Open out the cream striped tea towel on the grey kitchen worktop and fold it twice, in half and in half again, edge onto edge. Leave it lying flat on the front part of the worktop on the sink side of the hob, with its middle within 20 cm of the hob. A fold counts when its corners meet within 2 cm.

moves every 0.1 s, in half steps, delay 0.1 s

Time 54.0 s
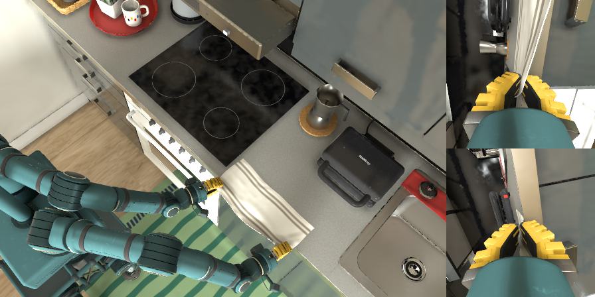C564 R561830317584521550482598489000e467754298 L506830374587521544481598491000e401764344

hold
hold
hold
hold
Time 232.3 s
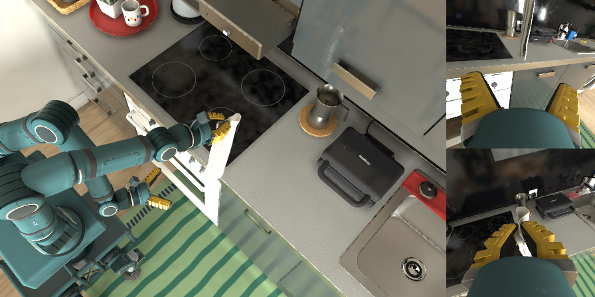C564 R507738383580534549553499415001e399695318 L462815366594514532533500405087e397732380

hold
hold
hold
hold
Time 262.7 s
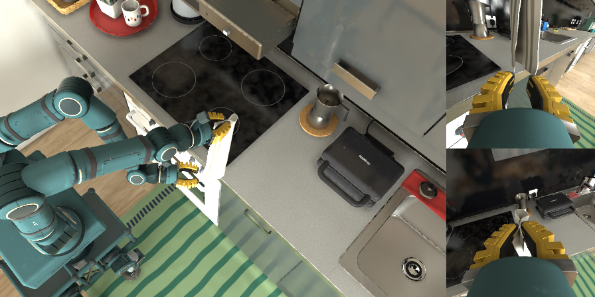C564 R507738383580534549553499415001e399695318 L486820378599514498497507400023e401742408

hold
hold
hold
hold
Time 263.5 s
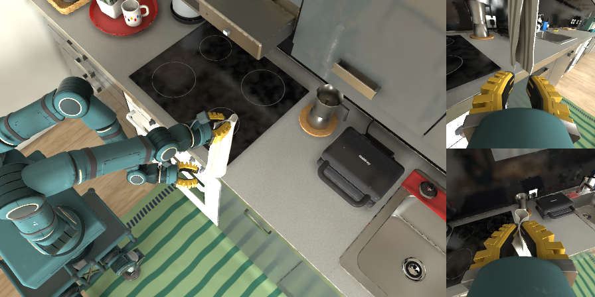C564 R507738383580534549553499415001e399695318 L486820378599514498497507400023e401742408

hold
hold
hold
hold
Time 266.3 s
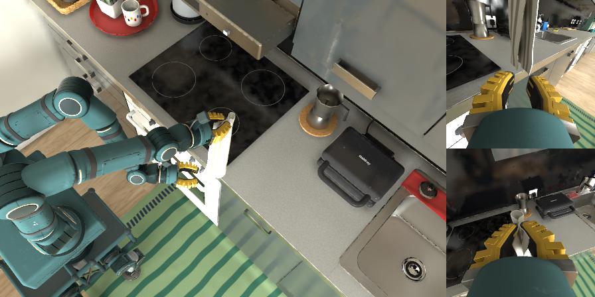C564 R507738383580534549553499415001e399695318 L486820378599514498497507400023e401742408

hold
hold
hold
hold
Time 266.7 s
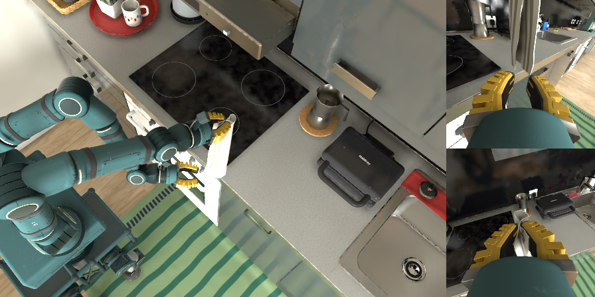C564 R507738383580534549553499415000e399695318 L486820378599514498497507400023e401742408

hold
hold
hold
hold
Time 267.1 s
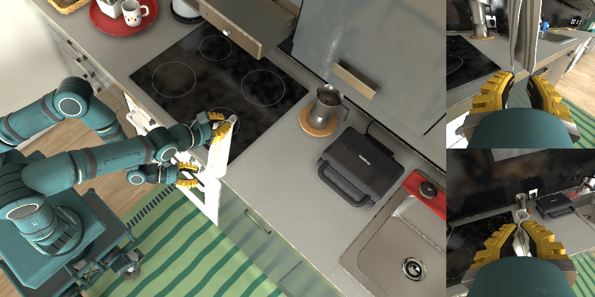C564 R507738383580534549553499415001e399695318 L486820378599514498497507400023e401742408

hold
hold
hold
hold
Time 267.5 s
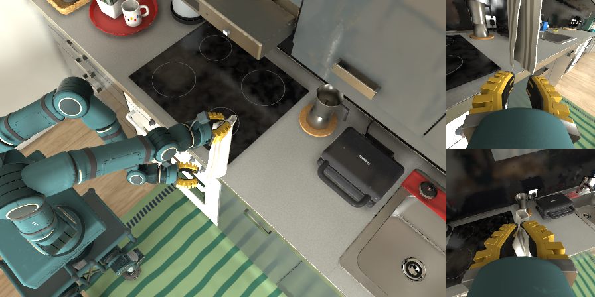C564 R507738383580534549553499415001e399695318 L486820378599514498497507400023e401742408

hold
hold
hold
hold
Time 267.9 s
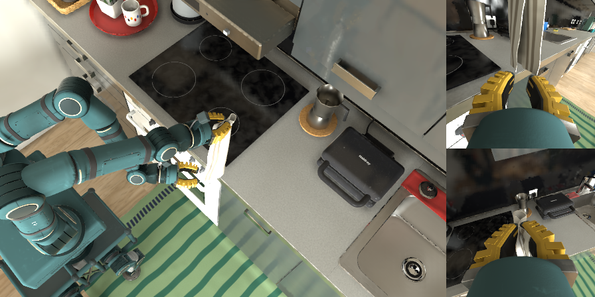C564 R507738383580534549553499415001e399695318 L486820378599514498497507400023e401742408

hold
hold
hold
hold
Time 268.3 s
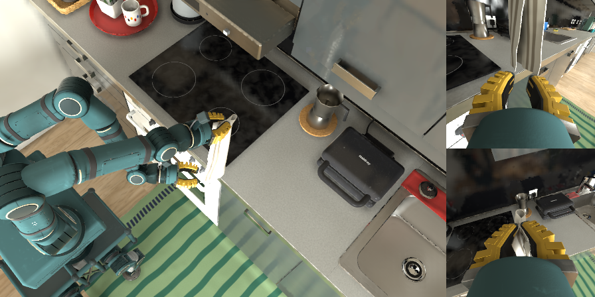C564 R507738383580534549553499415001e399695318 L486820378599514498497507400023e401742408

hold
hold
hold
hold
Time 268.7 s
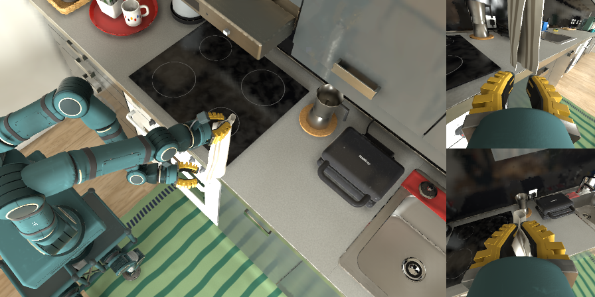C564 R507738383580534549553499415001e399695318 L486820378599514498497507400023e401742408

hold
hold
hold
hold
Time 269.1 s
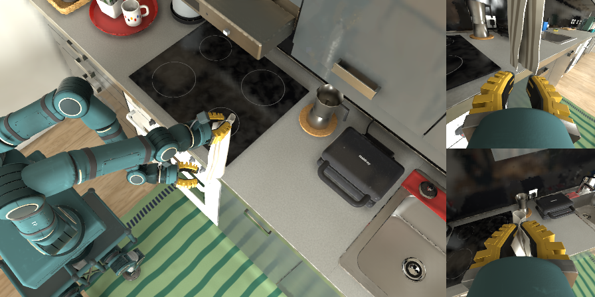C564 R507738383580534549553499415001e399695318 L486820378599514498497507400023e401742408

hold
hold
hold
hold
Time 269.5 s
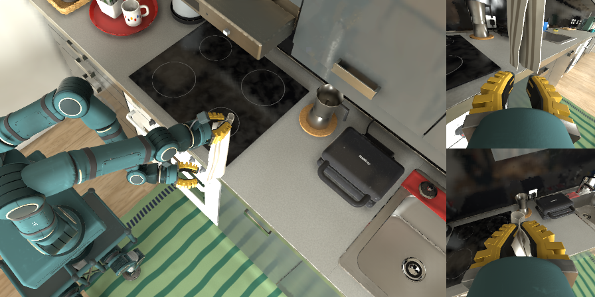C564 R507738383580534549553499415001e399695318 L486820378599514498497507400023e401742408

hold
hold
hold
hold
hold
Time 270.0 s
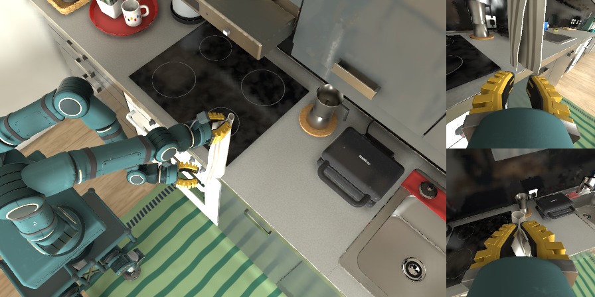C564 R507738383580534549553499415001e399695318 L486820378599514498497507400023e401742408

hold
hold
hold
hold
hold
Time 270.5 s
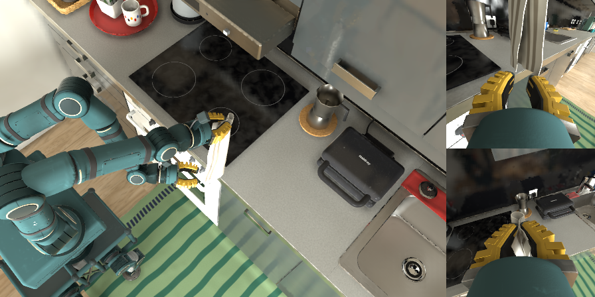C564 R507738383580534549553499415001e399695318 L486820378599514498497507400023e401742408

hold
hold
hold
hold
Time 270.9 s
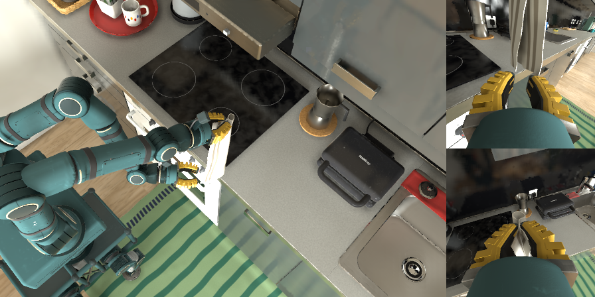C564 R507738383580534549553499415000e399695318 L486820378599514498497507400023e401742408

hold
hold
hold
hold
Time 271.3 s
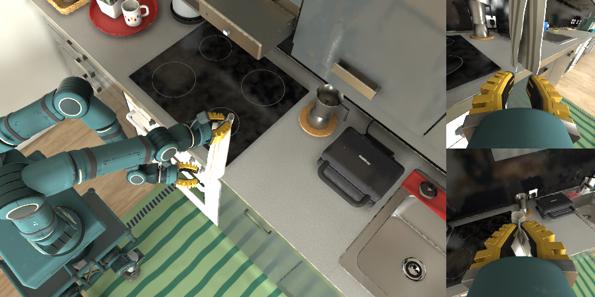C564 R507738383580534549553499415001e399695318 L486820378599514498497507400023e401742408

hold
hold
hold
hold
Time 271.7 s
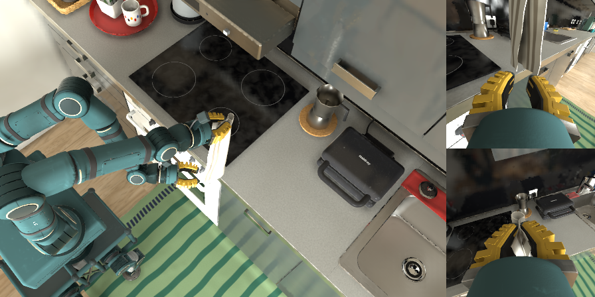C564 R507738383580534549553499415001e399695318 L486820378599514498497507400023e401742408

hold
hold
hold
hold
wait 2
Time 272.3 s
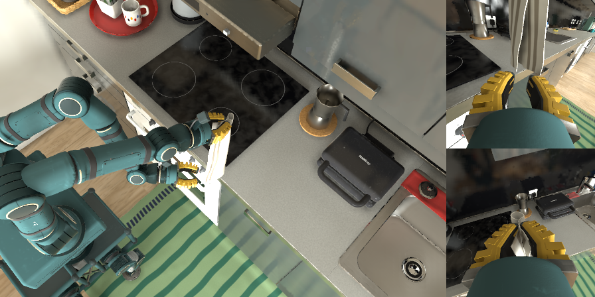C564 R507738383580534549553499415001e399695318 L486820378599514498497507400023e401742408

hold
hold
hold
hold
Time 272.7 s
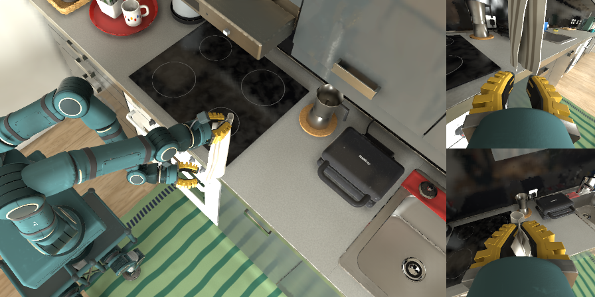C564 R507738383580534549553499415000e399695318 L486820378599514498497507400023e401742408

hold
hold
hold
hold
hold
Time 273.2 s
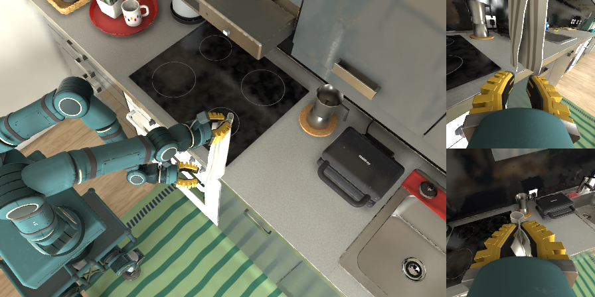C564 R507738383580534549553499415000e399695318 L486820378599514498497507400023e401742408

hold
hold
hold
hold
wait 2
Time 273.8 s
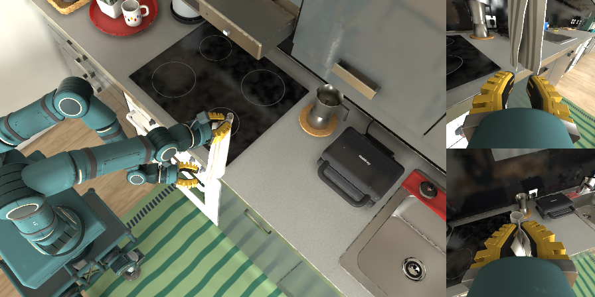C564 R507738383580534549553499415000e399695318 L486820378599514498497507400023e401742408

hold
hold
hold
hold
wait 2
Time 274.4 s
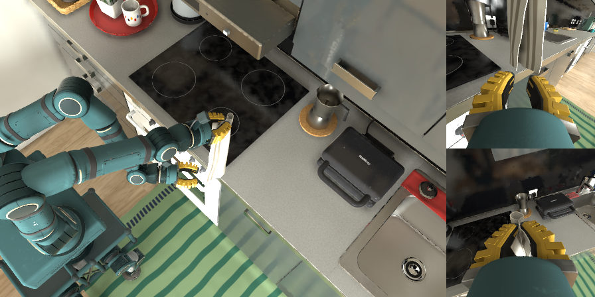C564 R507738383580534549553499415000e399695318 L486820378599514498497507400023e401742408

hold
hold
hold
hold
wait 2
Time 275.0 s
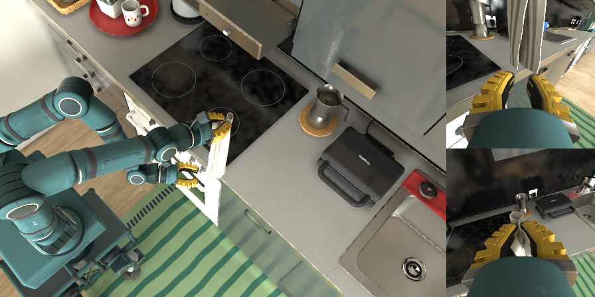C564 R507738383580534549553499415000e399695318 L486820378599514498497507400023e401742408

hold
hold
hold
hold
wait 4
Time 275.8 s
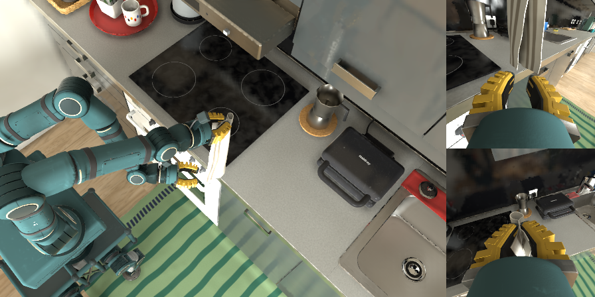C564 R507738383580534549553499415000e399695318 L486820378599514498497507400023e401742408

hold
hold
hold
hold
hold
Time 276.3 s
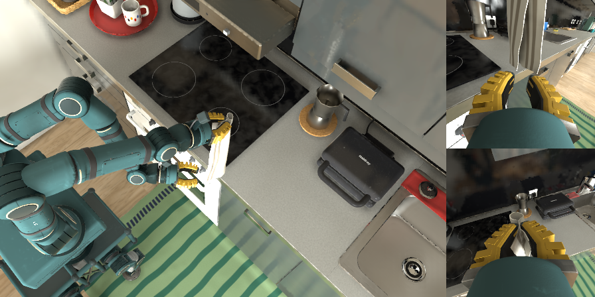C564 R507738383580534549553499415000e399695318 L486820378599514498497507400023e401742408

hold
hold
hold
hold
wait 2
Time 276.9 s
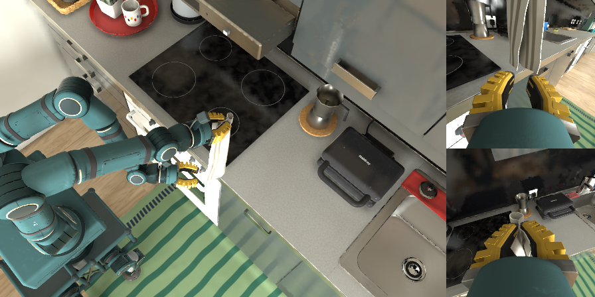C564 R507738383580534549553499415000e399695318 L486820378599514498497507400023e401742408

hold
hold
hold
hold
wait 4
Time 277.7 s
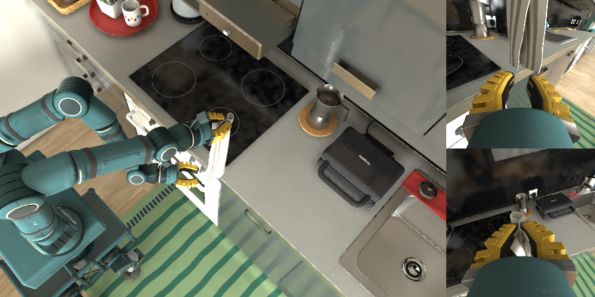C564 R507738383580534549553499415000e399695318 L486820378599514498497507400023e401742408

hold
hold
hold
hold
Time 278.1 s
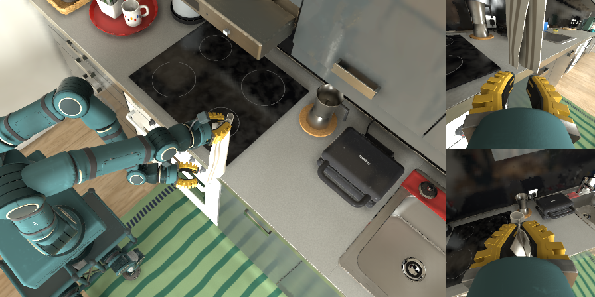C564 R507738383580534549553499415001e399695318 L486820378599514498497507400023e401742408

hold
hold
hold
hold
hold
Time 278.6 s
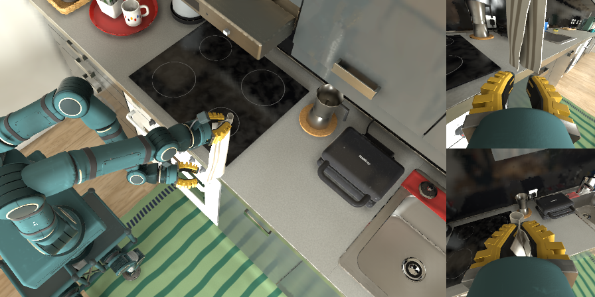C564 R507738383580534549553499415000e399695318 L486820378599514498497507400023e401742408

hold
hold
hold
hold
hold
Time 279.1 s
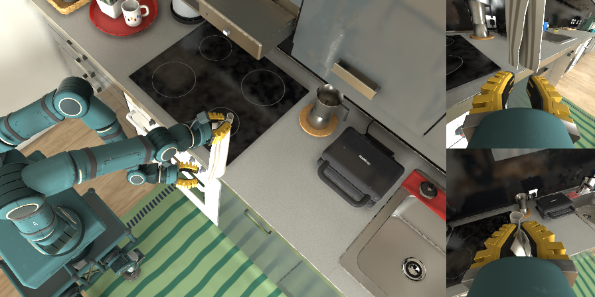C564 R507738383580534549553499415000e399695318 L486820378599514498497507400023e401742408

hold
hold
hold
hold
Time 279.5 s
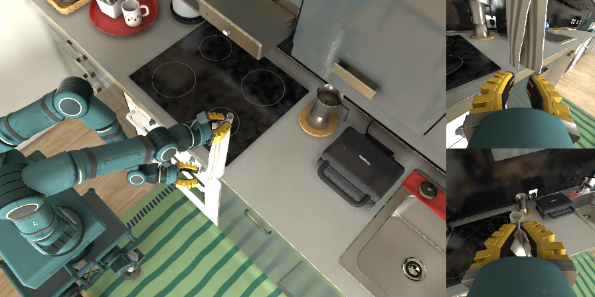C564 R507738383580534549553499415000e399695318 L486820378599514498497507400023e401742408

hold
hold
L504500500500496500500
L510498503500494500500
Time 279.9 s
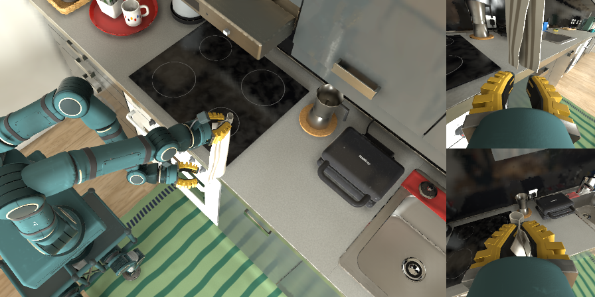C564 R507738383580534549553499415000e399695318 L486820378599514498497507400023e401742408

L518496505500490500500
L523496508500486500500
L524496506500486500500
L526496507500486500500
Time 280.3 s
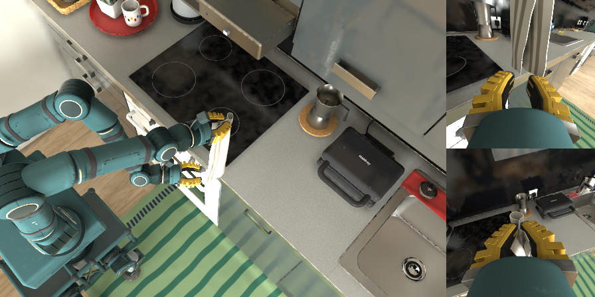C564 R507738383580534549553499415000e399695318 L489819379599514505504507400023e402743406

L525496509500484500500
L523496508502484501500e506504476
L518496505500488500500e505504478
L514496503500492500500
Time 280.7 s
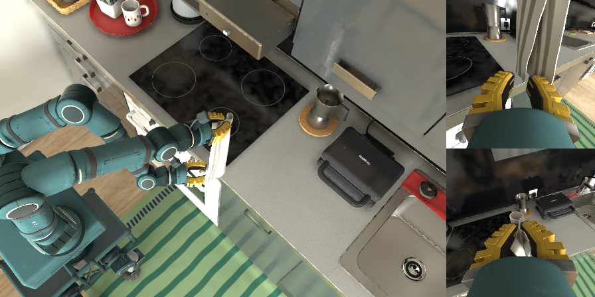C564 R507738383580534549553499415000e399695318 L494819381598514515514507401023e404745402

hold
L504500502500498500500
hold
hold
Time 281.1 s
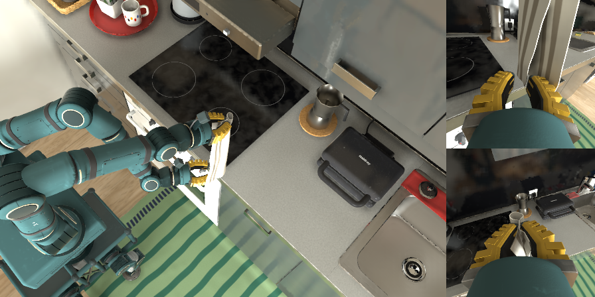C564 R507738383580534549553499415000e399695318 L496818381597514519518507402023e404745400

hold
hold
hold
hold
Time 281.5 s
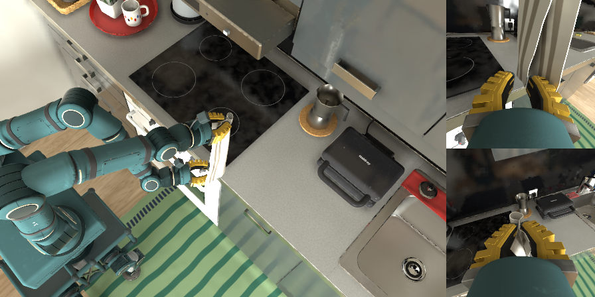C564 R507738383580534549553499415000e399695318 L496818382597514519518507402023e404745400

hold
hold
hold
hold
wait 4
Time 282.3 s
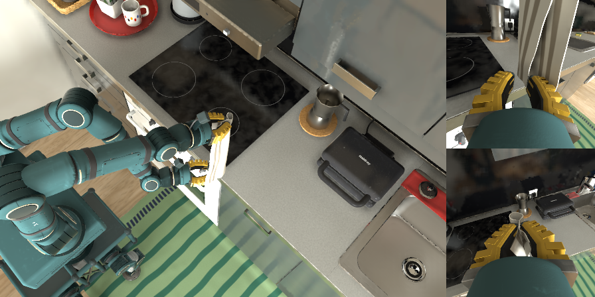C564 R507738383580534549553499415000e399695318 L496818382597514519518507402023e404745400

hold
hold
hold
hold
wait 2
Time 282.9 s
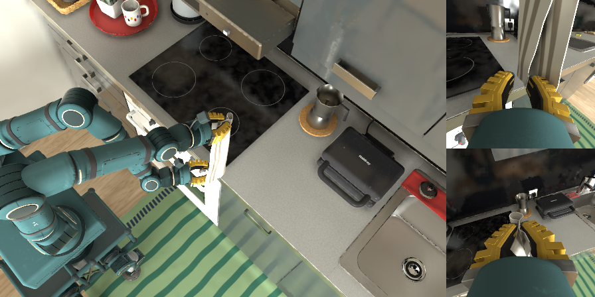C564 R507738383580534549553499415000e399695318 L496818382597514519518507402023e404745400

hold
hold
hold
hold
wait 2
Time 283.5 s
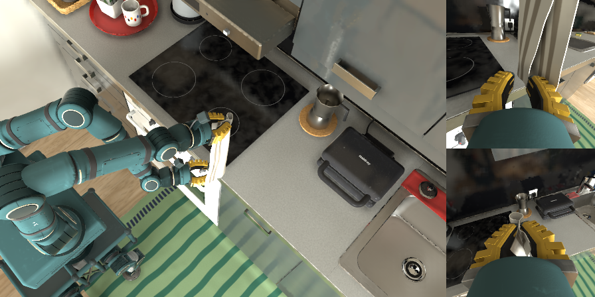C564 R507738383580534549553499415000e399695318 L496818382597514519518507402023e404745400

hold
hold
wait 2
L505500503
L511500506500500500477
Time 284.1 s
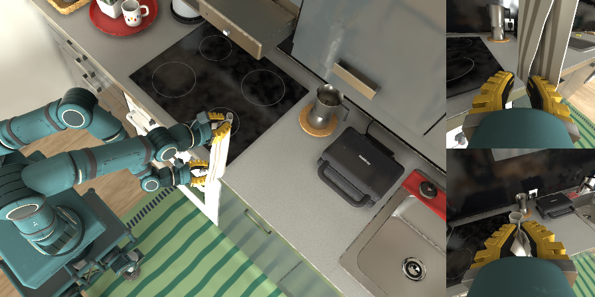C564 R507738383580534549553499415000e399695318 L496818382597514519518507402023e404745400

L511500506
hold
hold
hold
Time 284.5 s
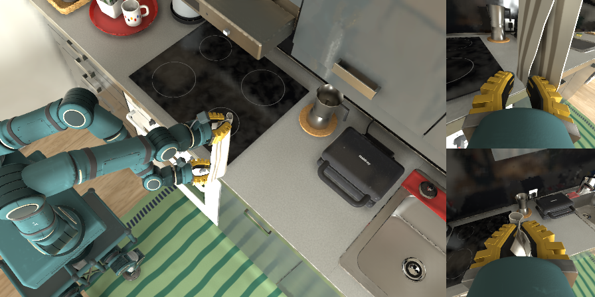C564 R507738383580534549553499415000e399695318 L498818382597514519518507402023e404746401

hold
hold
hold
hold
